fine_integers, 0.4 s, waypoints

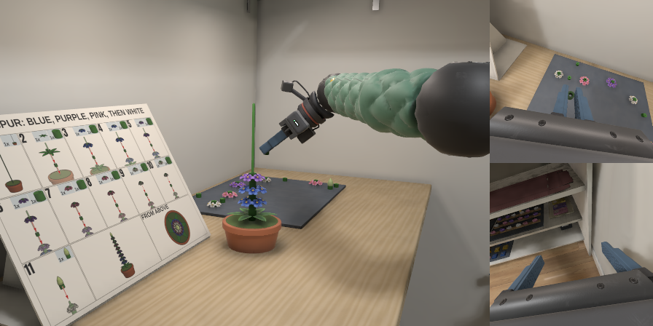R 454 -241 567, 84 0 -54, 0 -100 0, 110. L 971 165 916, 76 13 -64, 17 -99 0, 13. Base. Camera 492 1173 1082, 46 -87 -18, -88 -47 1
45414,-24150,56688,27559,19,15047,11000,97117,16511,91573,-27725,-2371,-13055,1309,0,0,0

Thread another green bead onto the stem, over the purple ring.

45432,-24184,56510,27569,4,15043,11000,91979,23374,96518,-27674,-2496,-12939,956,-77,-9,3
